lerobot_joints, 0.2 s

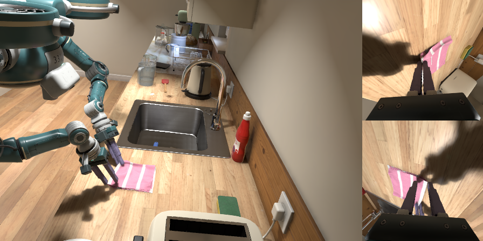R joints 9 35 -29 108 -145 72 122, 351 -162 941, 36 23 -90, -93 1 -37, 28. L joints 49 18 -98 93 9 -49 5, 361 -47 933, 53 -41 -74, 81 -1 59, 3. Torso joints 716. Camera 535 -920 1576, 4 89 -45, 99 1 11
{"right_j1.pos": 9.3, "right_j2.pos": 35.1, "right_j3.pos": -28.7, "right_j4.pos": 108.2, "right_j5.pos": -145.1, "right_j6.pos": 71.8, "right_j7.pos": 121.7, "right_grip.pos": 35, "left_j1.pos": 49.5, "left_j2.pos": 18.4, "left_j3.pos": -98.1, "left_j4.pos": 92.8, "left_j5.pos": 9.4, "left_j6.pos": -49.0, "left_j7.pos": 4.9, "left_grip.pos": 3, "t1.pos": 715.7}

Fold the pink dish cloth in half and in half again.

{"right_j1.pos": 20.9, "right_j2.pos": 31.0, "right_j3.pos": -30.8, "right_j4.pos": 97.9, "right_j5.pos": -136.8, "right_j6.pos": 85.3, "right_j7.pos": 120.2, "right_grip.pos": 35, "left_j1.pos": 49.5, "left_j2.pos": 18.4, "left_j3.pos": -98.1, "left_j4.pos": 92.8, "left_j5.pos": 9.5, "left_j6.pos": -49.0, "left_j7.pos": 4.8, "left_grip.pos": 0, "t1.pos": 715.7}
